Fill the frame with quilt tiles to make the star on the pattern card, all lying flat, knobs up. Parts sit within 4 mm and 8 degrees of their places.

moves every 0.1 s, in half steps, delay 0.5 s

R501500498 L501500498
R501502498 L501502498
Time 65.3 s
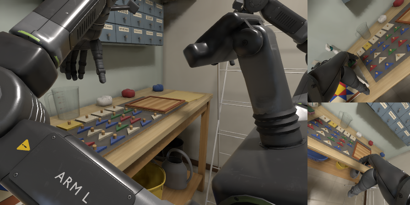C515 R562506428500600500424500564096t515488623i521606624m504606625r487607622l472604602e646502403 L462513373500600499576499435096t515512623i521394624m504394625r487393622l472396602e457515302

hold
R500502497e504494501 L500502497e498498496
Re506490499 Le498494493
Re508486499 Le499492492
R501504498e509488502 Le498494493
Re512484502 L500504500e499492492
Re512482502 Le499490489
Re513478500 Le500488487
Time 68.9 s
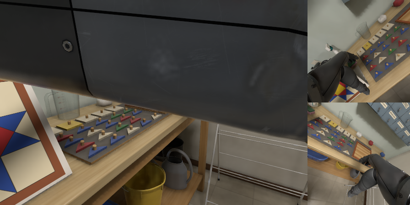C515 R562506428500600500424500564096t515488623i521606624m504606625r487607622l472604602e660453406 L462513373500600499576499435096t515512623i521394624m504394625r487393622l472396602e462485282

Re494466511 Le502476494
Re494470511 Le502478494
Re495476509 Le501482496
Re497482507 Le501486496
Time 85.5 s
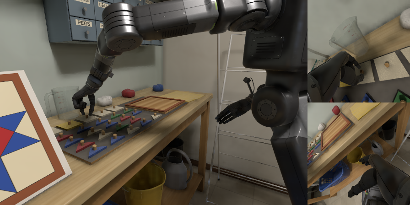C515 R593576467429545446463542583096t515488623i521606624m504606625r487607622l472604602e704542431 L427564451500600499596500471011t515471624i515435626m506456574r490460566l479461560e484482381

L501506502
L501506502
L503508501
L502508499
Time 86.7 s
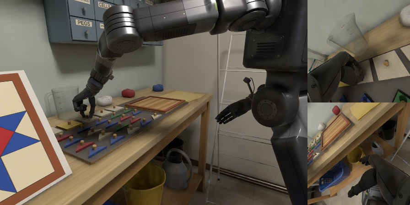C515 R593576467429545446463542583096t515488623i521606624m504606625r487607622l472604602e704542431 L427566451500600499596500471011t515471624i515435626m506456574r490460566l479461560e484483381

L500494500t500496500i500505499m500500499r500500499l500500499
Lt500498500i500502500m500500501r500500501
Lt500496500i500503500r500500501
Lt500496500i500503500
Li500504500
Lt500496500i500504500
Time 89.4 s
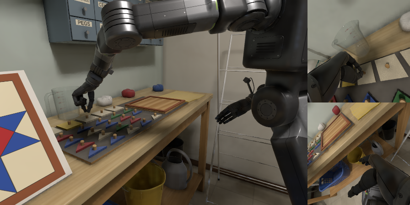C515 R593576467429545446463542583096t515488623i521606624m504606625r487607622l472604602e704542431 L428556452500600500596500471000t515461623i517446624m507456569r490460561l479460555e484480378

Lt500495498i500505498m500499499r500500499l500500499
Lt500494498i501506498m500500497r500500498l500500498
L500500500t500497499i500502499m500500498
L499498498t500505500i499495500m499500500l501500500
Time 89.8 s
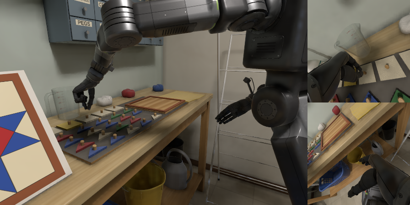C515 R593576467429545446463542583096t515488623i521606624m504606625r487607622l472604602e704542431 L428556452500600499596500471000t515460624i516446626m507457574r490460566l479461559e484480378

L497494497500498500500t500511500i499489500m500500502r500500502l500500502
L497492497t500511500i499489500l500500502
L497502497t500508500i499492500m500500502
L497518499
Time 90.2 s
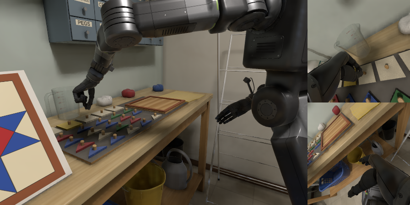C515 R593576467429545446463542583096t515488623i521606624m504606625r487607622l472604602e704542431 L428556452500600499596500471000t515459624i516447625m507457572r490460564l478461558e484480378

L500526500
L500522500
L501512502
hold
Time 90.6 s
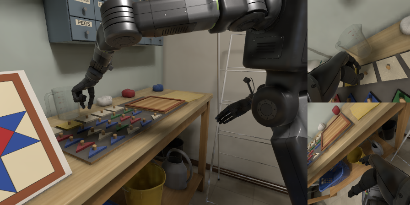C515 R593576467429545446463542583096t515488623i521606624m504606625r487607622l472604602e704542431 L427555451500600499596500472008t515470624i515437625m506457574r490460566l478461559e484480378

hold
L503512501
L503522501
L503528501
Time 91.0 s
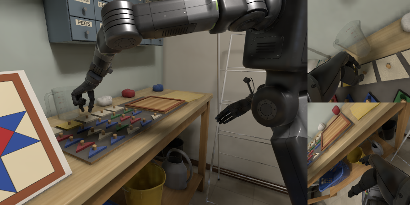C515 R593576467429545446463542583096t515488623i521606624m504606625r487607622l472604602e704542431 L427559451500600499596500472010t515471624i515436625m506456575r490460566l478461560e484481379

L501524502
L501518502
L502512499
hold
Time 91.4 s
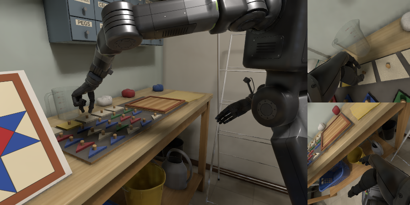C515 R593576467429545446463542583096t515488623i521606624m504606625r487607622l472604602e704542431 L427562451500600499596500472010t515471624i515436625m506456575r490460566l478461560e484482380

hold
L501500502
Lt500495500i500504500
hold
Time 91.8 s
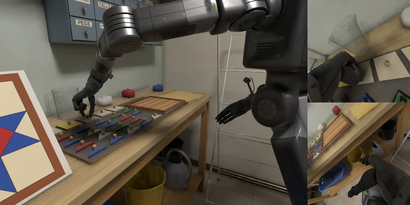C515 R593576467429545446463542583096t515488623i521606624m504606625r487607622l472604602e704542431 L427565451500600499596500472010t515471624i515436625m506456575r490460566l478461560e484484381

Li500504500
Lt500496500i501505500
Lt500496500
Lt500500499i500501500
Lt500497499i500504499m500500498r500500498l501500499
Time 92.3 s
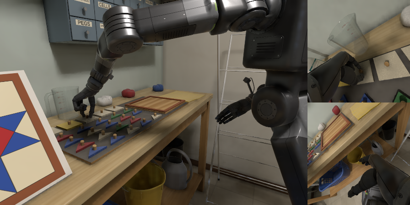C515 R593576467429545446463542583096t515488623i521606624m504606625r487607622l472604602e704542431 L427565451500600499596500472005t515468624i515438625m506456575r490460566l478461560e484484381

Lm500500497r500500497l501500497
Lt501495499i501505498m500500497
Lm500500497r500500497l500500498
Lm500500497l500499498
Li500503499m500500497
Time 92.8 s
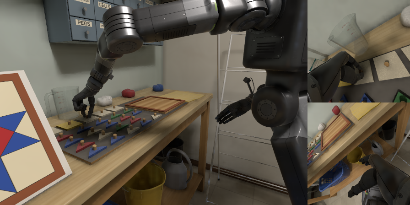C515 R593576467429545446463542583096t515488623i521606624m504606625r487607622l472604602e704542431 L427565451500600499596500472003t515466624i516441626m506456575r490460566l478461560e484484381

hold
L501498502t500495499r499499499
L501486502
L503470501
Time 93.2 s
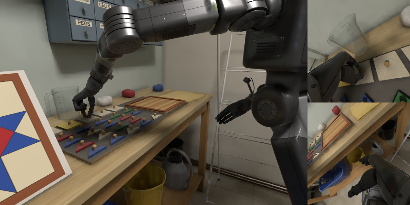C515 R593576467429545446463542583096t515488623i521606624m504606625r487607622l472604602e704542431 L427565451500600499596500472002t515466624i516442625m506456571r490460562l479461556e484484381

L507448502
L515438507
L541454523
L569482543
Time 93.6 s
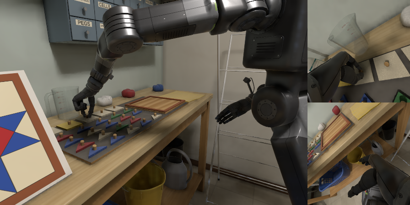C515 R593576467429545446463542583096t515488623i521606624m504606625r487607622l472604602e704542431 L427565451500600499596500472002t515466624i516442625m506456569r490459561l479460555e484483381

L595496561e497500527
L612498572
L618498578
L619502575
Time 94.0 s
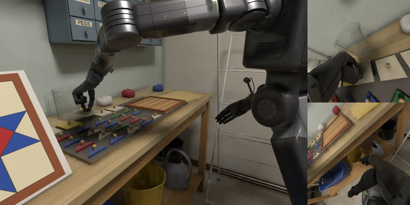C515 R593576467429545446463542583096t515488623i521606624m504606625r487607622l472604602e704542431 L429555452500600500596500472002t515465624i516441625m506456569r490459561l479460555e484480377

L621504575
L619504574e508522574
L621502575e513518587
L622500577
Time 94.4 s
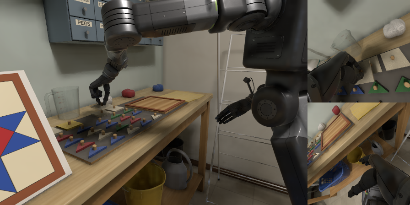C515 R593576467429545446463542583096t515488623i521606624m504606625r487607622l472604602e704542431 L448553465500600500596500472002t515465624i516441625m506456569r490459561l479460555e484481384

L619500574
L618504572
L618502572e543522599
L616500572e549514599
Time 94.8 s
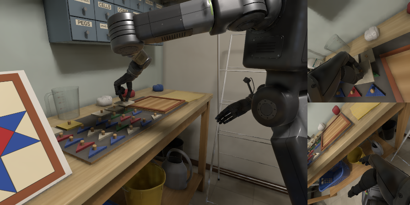C515 R593576467429545446463542583096t515488623i521606624m504606625r487607622l472604602e704543431 L473554480500600500596500472002t515465624i516441625m506456569r490459561l479460555e485486399

L618500576
L617504574499502498500
L608502567
L591504556e567510571
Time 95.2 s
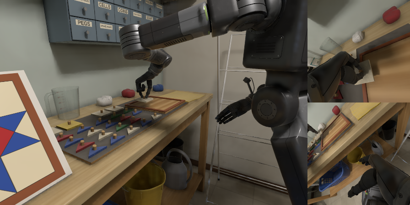C515 R593576468429545446463542583096t515488623i521606624m504606625r487607622l472604602e704543431 L497554495500600499596500472002t515465624i516441625m506456569r490459561l479460555e492491419

L561516537e550508548
L532530518e530512523
L511534502
L504526499
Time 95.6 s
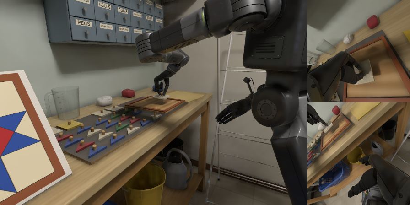C515 R593576468429545446463542583096t515488623i521606624m504606625r487607622l472604602e704543431 L521554510501600499596499472002t515465624i516441625m506456569r490459561l479460555e505495438

hold
hold
hold
hold
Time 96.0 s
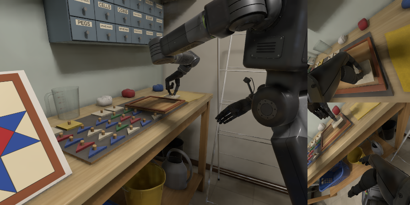C515 R593576468429544446463542583096t515488623i521606624m504606625r487607622l472604602e704543431 L532557517501600499596499472002t515465624i516441625m506456569r490459561l479460555e513497445

hold
hold
L497502499
hold
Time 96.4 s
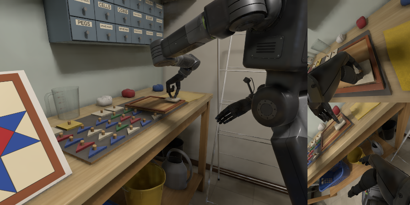C515 R593576468429544446463542583096t515488623i521606624m504606625r487607622l472604602e704542431 L532560517501600499596499471002t515465624i516441625m506456569r490459561l479460555e513498444

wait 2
L501502497501504502500
L500506496501506502500
L499510496500506500500
L499514498
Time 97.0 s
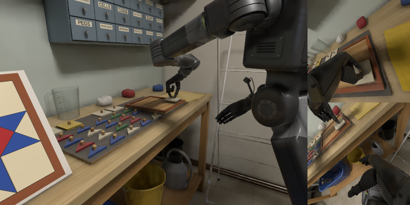C515 R593576468429544446463542583096t515488623i521606624m504606625r487607622l472604602e704542431 L532560517501600499596499471002t515465624i516441625m506456569r490459561l479460555e513498444

L500512500
L503510501
L507506502
L509506501
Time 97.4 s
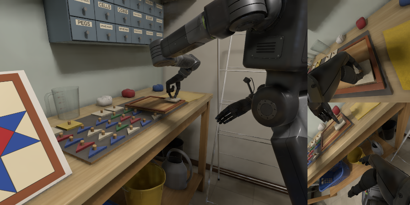C515 R593576468429544446463542583096t515488623i521606624m504606625r487607622l472604602e704542431 L532560516500600499595500469002t515465624i516441625m506456569r490459561l479460555e512498443

L506504500
L504504500t501496499i500503499
L504504499t500499500i500501500
Lt500501500i500499500
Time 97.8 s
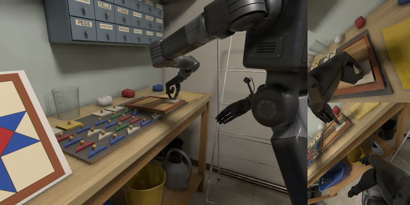C515 R593576468429544446463542583096t515488623i521606624m504606625r487607622l472604602e704542431 L532562516500600499595499468002t515465624i516441625m506456569r490459561l479460555e513499444

Lt500502500i500499500
Lt500503500i500499500
Lt500503500i500498500
Lt500504500i499497499
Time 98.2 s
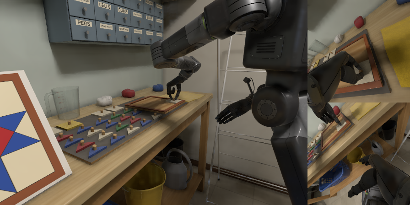C515 R593576468429544446463542583096t515488623i521606624m504606625r487607622l472604602e704542431 L533563517500600499595500468002t515465624i516441625m506456569r490459561l479460555e514500444

Li499497499
hold
Lm500500502r500500502l500500502
Li500499501m500501503
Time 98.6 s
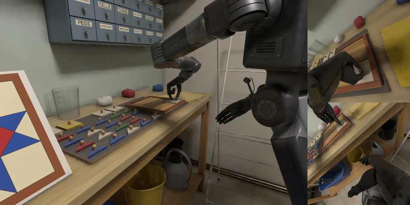C515 R593576468429544446463542583096t515488623i521606624m504606625r487607622l472604602e704542431 L534563516500600499595499468005t515468624i516439626m506456568r490459561l479460555e514500444

Lm500501504r500500502
L499500503m500500502r500500502l500500502
Lm500500502r500500502
L501498502m500499502r500500502
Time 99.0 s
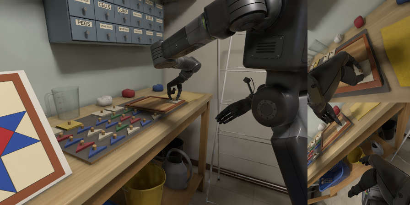C515 R593576468429544446463542583096t515488623i521606624m504606625r487607622l472604602e704542431 L534563516500600499595499468010t515471624i515436625m506456569r490459561l479460556e514500444

L502496499l501501501
L500496500r500501501
L500498500
hold
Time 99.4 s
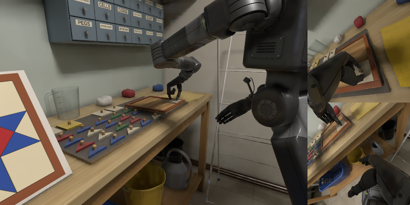C515 R593576468429544446463542583096t515488623i521606624m504606625r487607622l472604602e704542431 L534563517500600499595499468010t515471624i515435626m506457572r490459564l478460558e514500444

hold
L499492498
L497480499
L492468496
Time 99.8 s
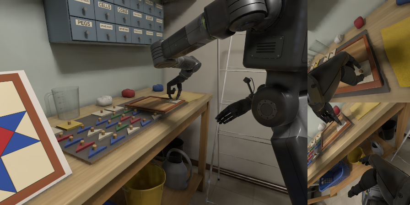C515 R593576468429544446463542583096t515488623i521606624m504606625r487607622l472604602e704542431 L534562517500600499595499468010t515471624i515435626m506456574r490460566l479461559e514500444

L485464493
L461472482e466478478
L435488468e451478460
L404500452500498500500
L382502441
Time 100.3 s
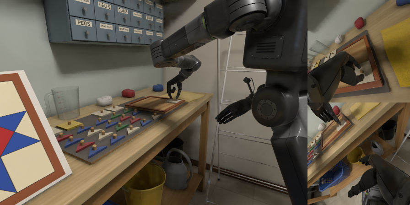C515 R593576468429544446463542583096t515488623i521606624m504606625r487607622l472604602e704542431 L533559517500600499595500468010t515471624i515435626m506456574r490460566l479461559e512498444

L377502437
L377500439e442476411
L378502440
L379500442500498500500
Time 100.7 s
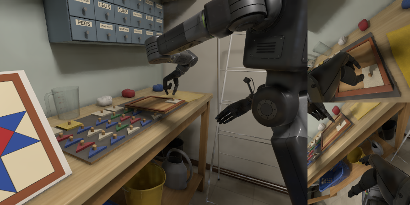C515 R593576468429544446463542583096t515488623i521606624m504606625r487607622l472604602e704543431 L524554512500600499595500468010t515471624i515435626m506456574r490460566l479461559e503494436

L381500444
L383500443e475480426
L380502442e480476433
L379500444500498500500
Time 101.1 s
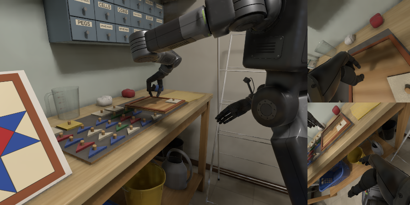C515 R593576468429544446463542583096t515488623i521606624m504606625r487607622l472604602e704543431 L499555499500600499595500469010t515471624i515435626m506456574r490460566l479461559e491490417

L379502442
L380502442
L393500448
L409502457
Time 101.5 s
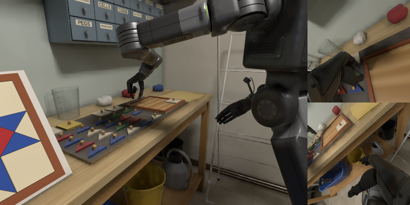C515 R593576468429545446463542583096t515488623i521606624m504606625r487607622l472604602e704542431 L474554488501600499595499470010t515471624i515435626m506456574r490460566l479461559e486486402

L440512469501498502500
L468524484
L492524495
L499518498e500498504
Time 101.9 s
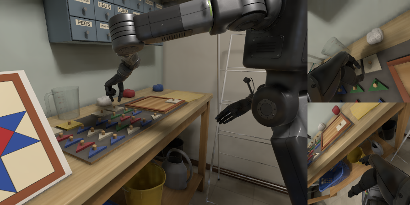C515 R593576467429545446463542583096t515488623i521606624m504606625r487607622l472604602e704542431 L449555476501600499596499470010t515471624i515435626m506456574r490460566l479461559e484484392

L502510499
L501504502
hold
hold
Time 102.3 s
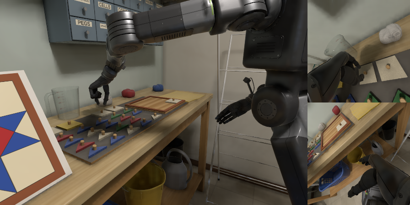C515 R593576467429545446463542583096t515488623i521606624m504606625r487607622l472604602e704542431 L438557470501600499596499471010t515471624i515435626m506456574r490460566l479461559e484485391

hold
hold
hold
L504502500
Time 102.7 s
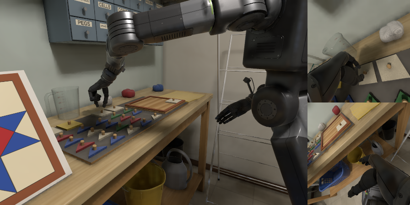C515 R593576467429545446463542583096t515488623i521606624m504606625r487607622l472604602e704542431 L438559470500600500596500471010t515471624i515435626m506456574r490460566l479461559e484484391

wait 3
L503510501
L503520503
L503526503
L501526502
L500520500
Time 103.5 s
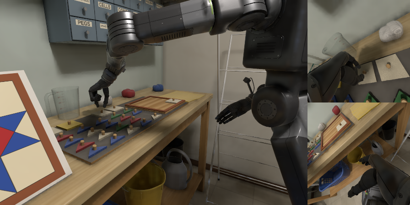C515 R593576467429545446463542583096t515488623i521606624m504606625r487607622l472604602e704542431 L438559470500600500596500471010t515471624i515435626m506456574r490460566l479461559e484484391

L502512499
hold
L501502502
L501502502
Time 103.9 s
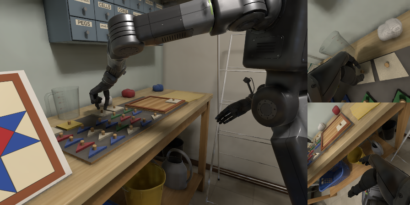C515 R593576468429545446463542583096t515488623i521606624m504606625r487607622l472604602e704542431 L439564470500600499596499471010t515471624i515435626m506456574r490460566l479461559e485486393

Lt500495500i500506500
hold
Li501507500
Lt500496500i501507500
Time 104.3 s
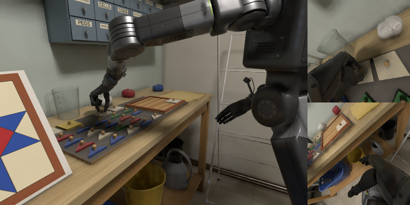C515 R593576467429545446463542583096t515488623i521606624m504606625r487607622l472604602e704542431 L439565470500600500596500471010t515471624i515435626m506456574r490460566l479461559e485487393

Lt500498500i500502499
Lt501496499i501505498m500500499r500500499
Li501505498m500500497r500500497l500500498
Lt500494498i501506498
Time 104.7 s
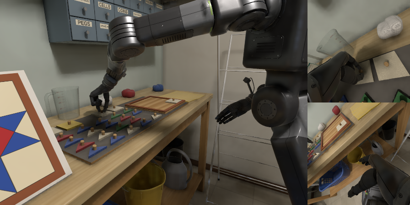C515 R593576468429545446463542583096t515488623i521606624m504606625r487607622l472604602e704542431 L439565470500600500596500471003t515467624i516440626m506456574r490460566l479461559e485487393

Lm500500497r500500497l500500497
Lt500495499m500500497r500499498
hold
L502498499
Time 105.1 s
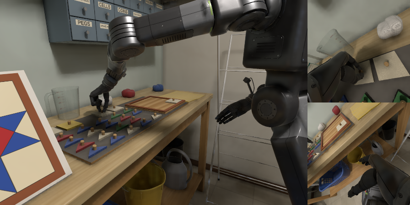C515 R593576468429545446463542583096t515488623i521606624m504606625r487607622l472604602e704542431 L439565470500600500596500471002t515466625i516442626m506456573r490460565l479461559e485487393

L502486499
L503470501
L507448506
L511438513
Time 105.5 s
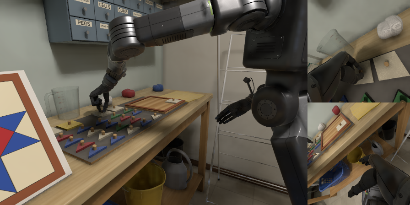C515 R593576468429545446463542583096t515488623i521606624m504606625r487607622l472604602e704542431 L439565470500600500596500471002t515466625i516442625m507456569r490459562l478461556e485487393

L530452536r500500499l501499499
L554480559
L577496581e508510563
L589500591e513510576
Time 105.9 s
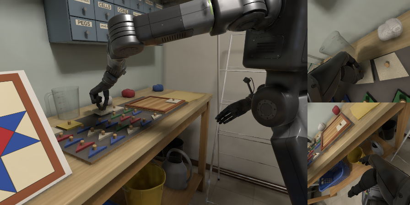C515 R593576467429545446463542583096t515488623i521606624m504606625r487607622l472604602e704542431 L439559471500600500596500471002t515466625i516443625m507456569r490459562l478461556e484485391

L595502595e519512587
L592506594
L593506596
L595504595
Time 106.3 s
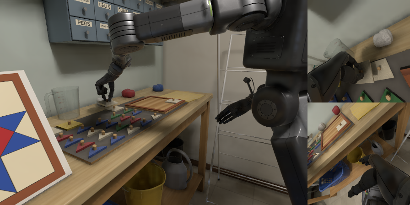C515 R593576467429545446463542583096t515488623i521606624m504606625r487607622l472604602e704542431 L448553481500600500596500471002t515466625i516443625m507456569r490459561l479460555e485485398

L594502593
L593502591e554504595
L592500594t502494498i501504499
L592496594
